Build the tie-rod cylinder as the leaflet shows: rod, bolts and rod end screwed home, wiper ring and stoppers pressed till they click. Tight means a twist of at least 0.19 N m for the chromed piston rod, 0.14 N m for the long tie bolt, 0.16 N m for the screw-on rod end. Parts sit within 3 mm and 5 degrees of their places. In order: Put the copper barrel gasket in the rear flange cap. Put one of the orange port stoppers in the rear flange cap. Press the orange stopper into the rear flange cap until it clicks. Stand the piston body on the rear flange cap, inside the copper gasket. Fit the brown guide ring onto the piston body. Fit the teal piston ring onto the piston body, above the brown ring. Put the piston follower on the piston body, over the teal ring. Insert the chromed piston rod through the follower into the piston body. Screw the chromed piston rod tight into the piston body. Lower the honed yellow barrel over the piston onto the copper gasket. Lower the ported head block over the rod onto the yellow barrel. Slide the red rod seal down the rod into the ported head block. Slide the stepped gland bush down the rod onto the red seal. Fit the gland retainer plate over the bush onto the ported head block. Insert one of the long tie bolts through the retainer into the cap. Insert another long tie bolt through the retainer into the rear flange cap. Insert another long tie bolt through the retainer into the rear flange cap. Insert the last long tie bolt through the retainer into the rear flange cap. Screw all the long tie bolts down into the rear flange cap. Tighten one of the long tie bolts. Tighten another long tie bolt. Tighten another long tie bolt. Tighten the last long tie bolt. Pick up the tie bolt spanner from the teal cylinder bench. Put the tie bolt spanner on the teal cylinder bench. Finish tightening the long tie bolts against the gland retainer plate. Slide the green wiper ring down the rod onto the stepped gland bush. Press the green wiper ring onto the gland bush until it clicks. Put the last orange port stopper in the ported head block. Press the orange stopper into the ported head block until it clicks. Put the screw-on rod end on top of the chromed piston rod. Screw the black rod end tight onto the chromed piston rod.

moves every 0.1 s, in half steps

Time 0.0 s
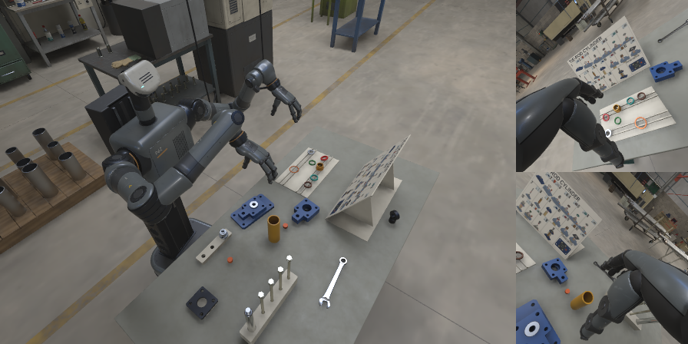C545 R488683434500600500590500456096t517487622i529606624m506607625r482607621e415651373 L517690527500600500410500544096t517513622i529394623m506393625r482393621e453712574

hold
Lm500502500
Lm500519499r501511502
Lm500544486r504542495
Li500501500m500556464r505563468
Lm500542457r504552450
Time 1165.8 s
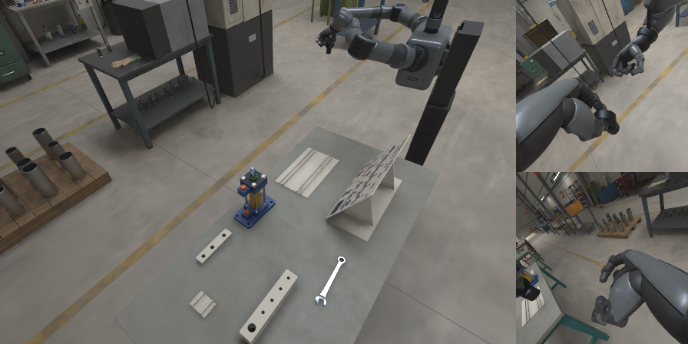C545 R595689724493547412403516517014t517526608i526567609m506544575r487541567e710655745 L593674680510599512555505417000t516459622i524448623m506455563r486458556e601630561

R497498496 L499498496 B500500492
B502500498
B506500500
B512500501
B518500501
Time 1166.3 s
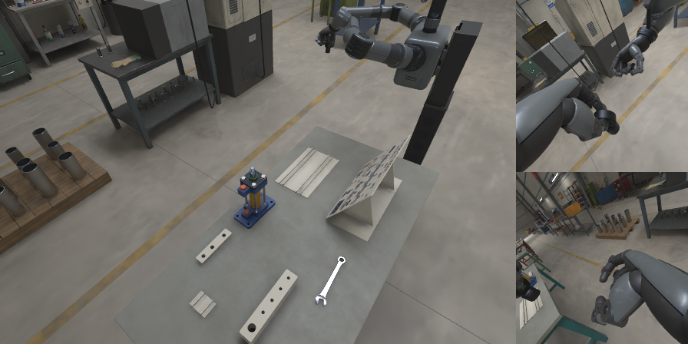C545 R594689727491547412403516518014t517526608i526567609m506544575r487541567e709655747 L592674682510599513554505416000t516459622i524448623m506455563r486458556e598630564

B525500500
B530500500
B536500500
B541500500
B545500499
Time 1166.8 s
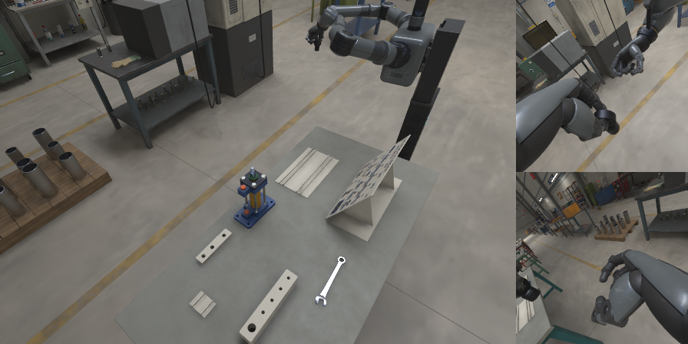C545 R578689738491547412403516518014t517526608i526567609m506544575r487541567e695655756 L576674693510599513554505416000t516459622i524448623m506455563r486458556e583630574

B550500499
B554500500
B557500500
B560500500
Lt505486495i499514493 B564500500
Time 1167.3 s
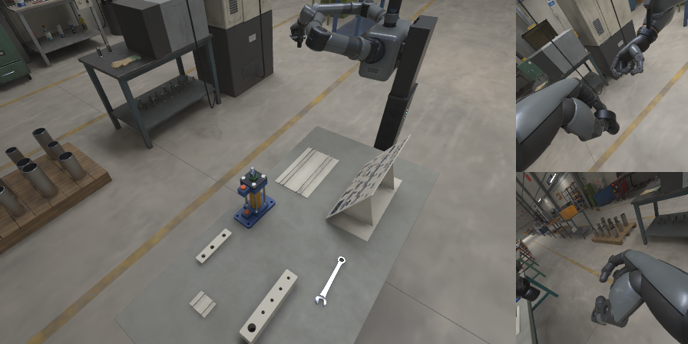C545 R552689755491547412403516518014t517526608i526567609m506544575r487541567e670655773 L550674711510599512554505416000t516459622i524448623m506455563r486458556e559630591

B566500500
B567500500
B568500500
B569500500
B569500500
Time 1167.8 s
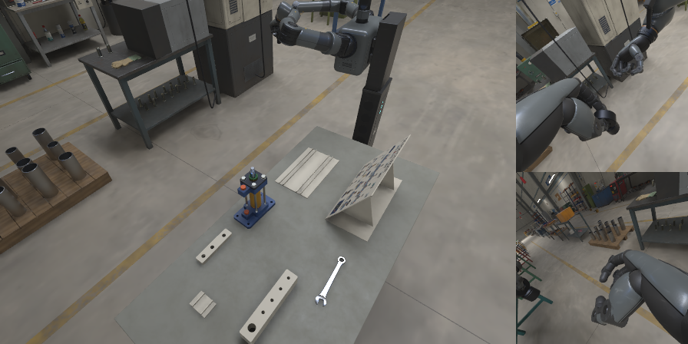C545 R525689774491547412403516518014t517526608i526567609m506544575r487541567e640655794 L522674730510599512554505416000t516460622i524448623m506455563r486458556e528630611

B569500499
R502500500 B568500499
B566500500
B562500500
B560500500
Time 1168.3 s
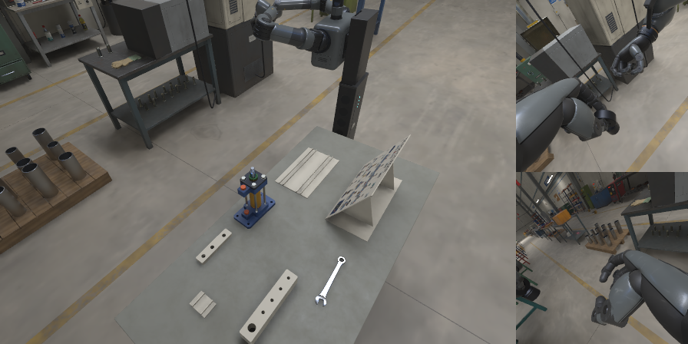C545 R492690797491547412403516518014t517526608i526567609m506544575r487541567e610655814 L489674752510599512554505416000t516460622i524448623m506455563r486458556e498630632

B557500500
B553500500
B549500500
B545500500
B540500500
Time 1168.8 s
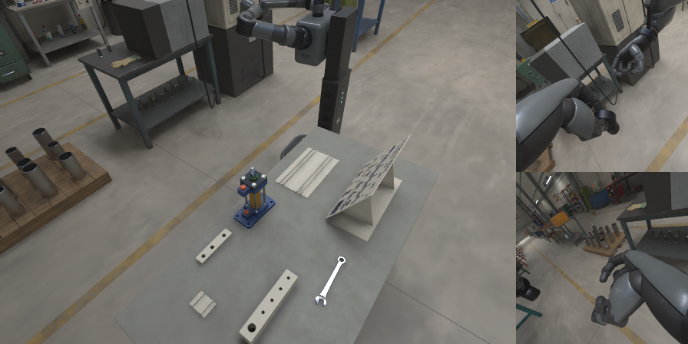C545 R471690811491547412403516518014t517526608i526567609m506544575r487541567e586655830 L468674767510599512554505416000t516460622i524448623m506455563r486458556e474630648

B535500500
B530500500
B524500500
B518500500
B512500500
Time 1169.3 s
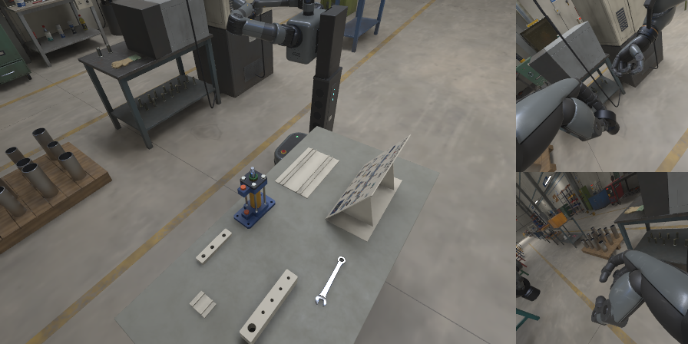C545 R458690820491547412403516518014t517526608i526567609m506544575r487541567e574655839 L455674776510599512554505416000t516460622i524448623m506455563r486458556e462630656

hold
B502500501
B503500505
B507500510
B511500515
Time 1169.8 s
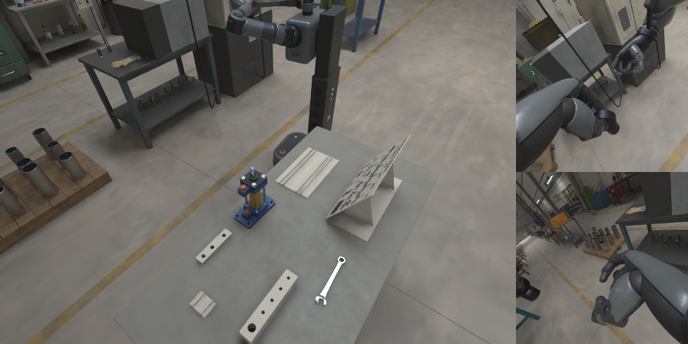C545 R456689819492547412403516517014t517526608i526567609m506544575r487541567e570655840 L454674775509599513555505417000t516460622i524448623m506455563r486458556e460630657

B514500519
R496502501 B517500524
L500498498 B520500528
R499498496 B524501532
B527501536
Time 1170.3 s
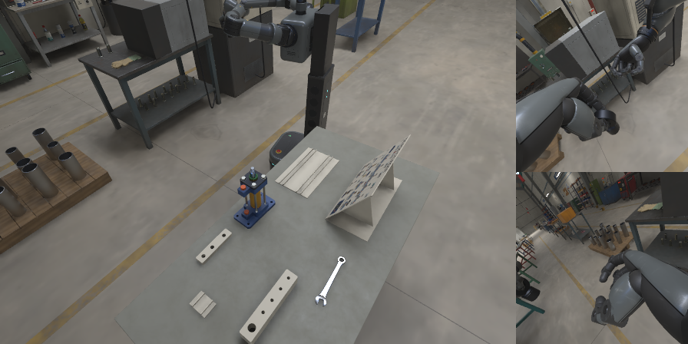C545 R434689811502547412401516507014t517526608i526567609m506544575r487541567e549655845 L437674767508599513564505423000t516460622i524448623m506455563r486458556e457630651

B530501540
L496500499 B533501543
B536502548
L500498498 B539502552
B541502554
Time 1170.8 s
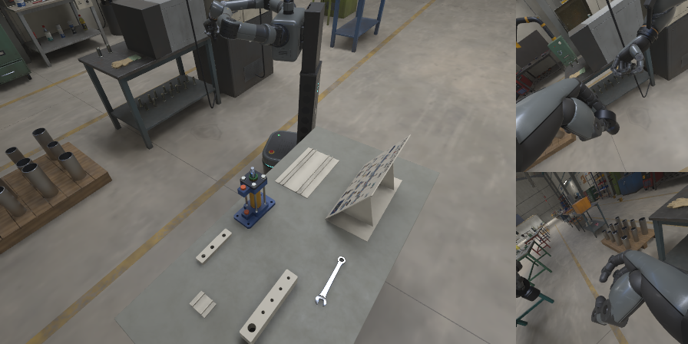C545 R401689794517547413402516489014t517526608i526567609m506544575r487541567e510655847 L412674751506599515576505436000t516460622i524448623m506455563r486458556e453630641

B544502557
B546503561
R500500498 B549503565
B551503566
B553503568
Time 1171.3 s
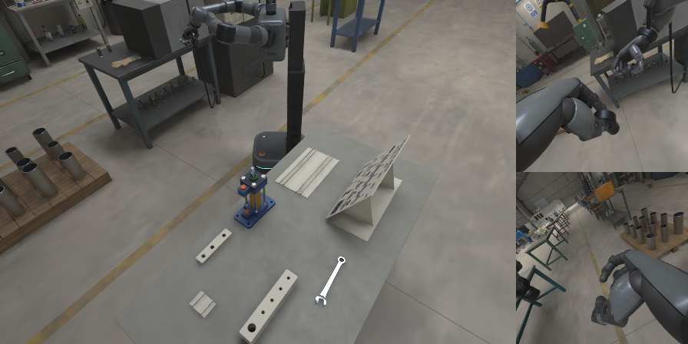C545 R363689762538547420407516466014t517526608i526567609m506544575r487541567e457655840 L383674723502599516590505456000t516460622i524448623m506455563r486458556e450630626

L502498498500498500500 B555504573
B556504576
L501498496 B558505577
B560505577
B562505579
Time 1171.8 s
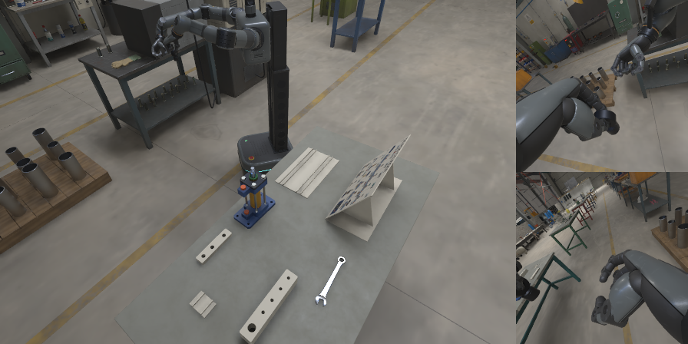C545 R331689718558547433420516442014t517526608i526567609m506544575r487541567e396655814 L361674685498599515598505482000t516460622i524448623m506455563r486458556e451630608

B562505580
B563505582
R504498497 L504498497 B564505584
B565506585
B565506585
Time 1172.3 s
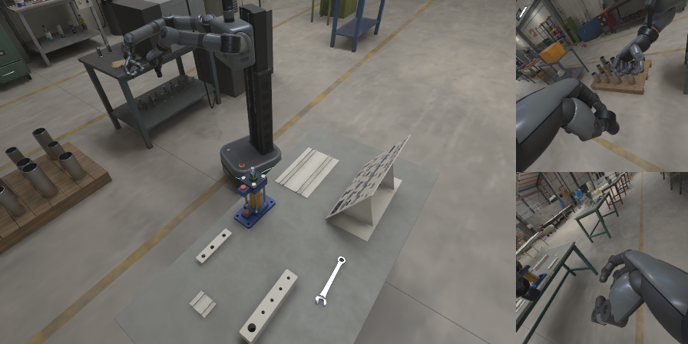C545 R310689655576547455442516420014t517526608i526567609m506544575r487541567e341655767 L349674634493599514599505514000t516460622i524448623m506455563r486458556e459630589

B565506584
B565506584
B565506584
B565506583
B564506583
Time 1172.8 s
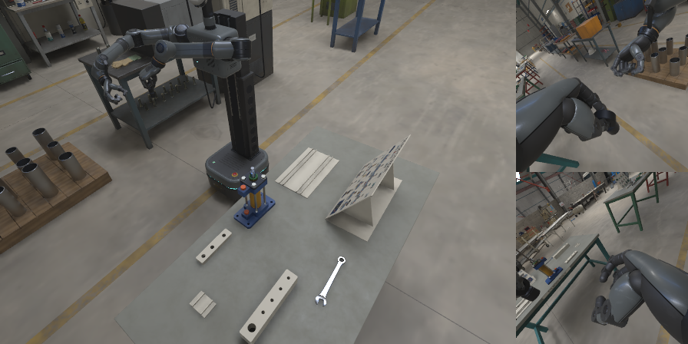C545 R311689580587547485475516405014t517526608i526567609m506544575r487541567e302655703 L355674574489599511587505548000t516460622i524448623m506455563r486458556e472630572

B563506583
B563506582
B562506579
B561505577
B560505575
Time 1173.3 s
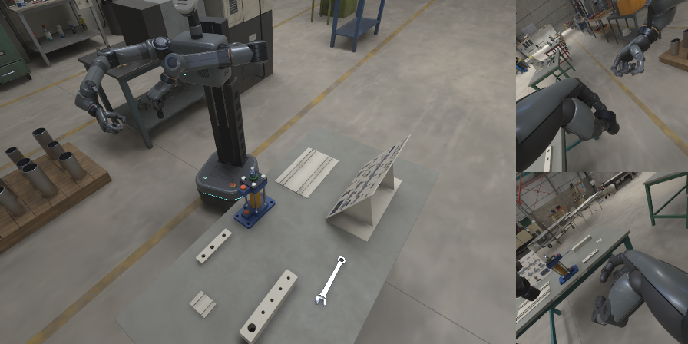C545 R334689518587547513506516401014t517526608i526567609m506544575r487541567e287655632 L378674526486599507568505573000t516460622i524448623m506455563r486458556e490630562

B558505573
B556505572
B554504568
B553504564
B551504562
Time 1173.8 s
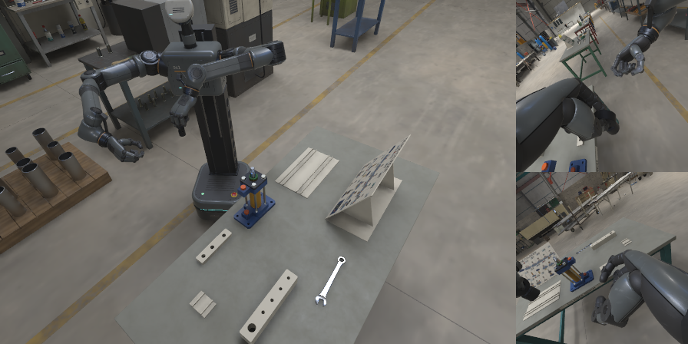C545 R371689472580547537533516407014t517526608i526567609m506544575r487541567e294655567 L410674492484599502544505589000t516460622i524448623m506455563r486458556e507630558

L498498502 B549503560
B546503556
R500498502 B543502552
L501496504 B541502550
B539502546
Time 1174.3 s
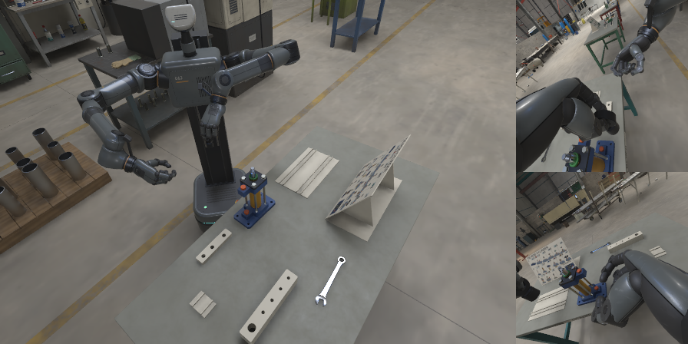C545 R408689444570547554553516417014t517526608i526567609m506544575r487541567e312655518 L442674472484599499523505597000t516460622i524448623m506455563r486458556e522630558

B536502544
B533501539
R498498502 B530501534
B527501531
B524501528
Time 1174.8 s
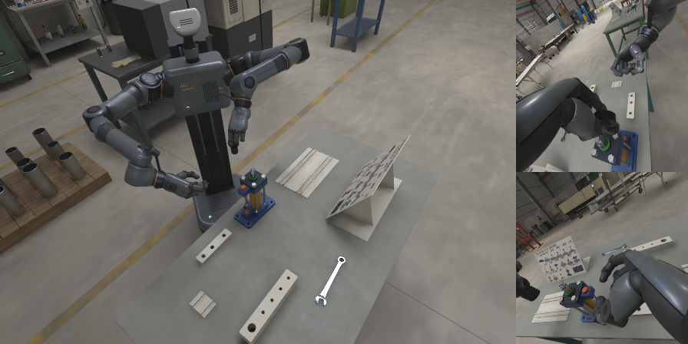C545 R437689429560547564566516427014t517526608i526567609m506544575r487541567e332655486 L466674463485599496507505600000t516460622i524448623m506455563r486458556e532630560

B521500523
L498498502 B518500519
B514500517
R494498503 L496496501500502500500 B511500515
L496496503 B508500511
